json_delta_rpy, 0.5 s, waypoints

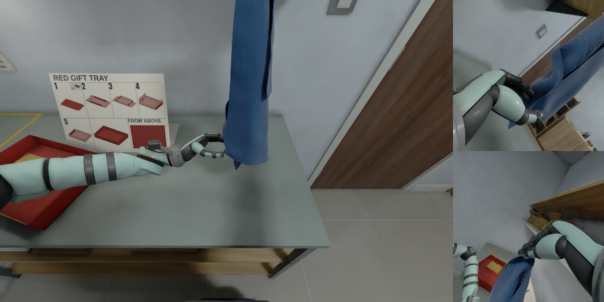R 495 -39 1398, -21 63 -75, 23 78 59, 0, tips 8 40 104, 18 38 104, 1 43 108. L 495 9 985, -40 -91 11, -91 41 0, 30, tips 13 -18 104, 18 -60 105, 3 -61 105. Base. Head 0 36. Camera 179 0 1313, 68 0 -73, 0 -100 0

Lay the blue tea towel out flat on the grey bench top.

{"right": {"position": {"x": -0.1, "y": 0.0, "z": 0.1}, "thumb": {"thumb_x": 6.5, "thumb_y": 21.4, "thumb_z": -9.0}, "index": {"index_x": -2.5, "index_y": -12.6, "index_z": -6.5}, "middle": {"middle_x": 3.2, "middle_y": -11.4, "middle_z": -6.3}}, "left": {"position": {"x": -4.0, "y": -7.8, "z": 0.9}, "thumb": {"thumb_x": 0.1, "thumb_y": 0.2, "thumb_z": 0.0}, "index": {"index_x": 0.0, "index_y": 0.2, "index_z": 0.0}, "middle": {"middle_x": 0.0, "middle_y": -0.6, "middle_z": 0.1}}, "base": {"forward": 0.0, "left": -0.2, "turn_left": 0.0}, "head": {"pan": 0.1, "tilt": 0.1}}
